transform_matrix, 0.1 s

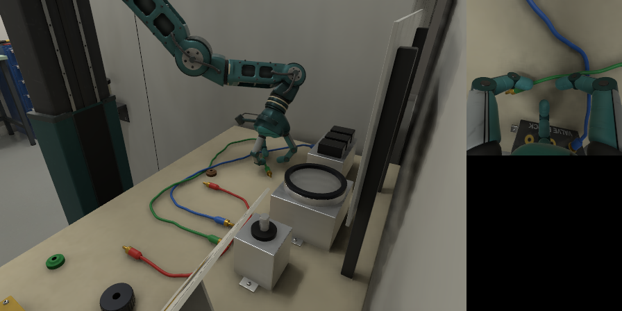R 475 122 14, -1 -2 -100, 37 93 -2, 41, tips 0 -29 136, 25 14 137, -25 15 137. Base. Camera 669 -585 429, -35 80 -48, 92 40 -1
matrix: -0.927 0.374 -0.010 0.475 0.374 0.927 -0.018 0.122 0.003 -0.020 -1.000 0.014; gripper: 0.041; thumb: 0.000 -0.029 0.136; index: 0.025 0.014 0.137; middle: -0.025 0.015 0.137
base: 0.000 0.000 0.000

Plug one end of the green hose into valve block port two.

matrix: -0.871 0.492 -0.018 0.476 0.492 0.870 -0.022 0.120 0.005 -0.029 -1.000 0.009; thumb: 0.000 -0.029 0.137; middle: -0.026 0.014 0.137
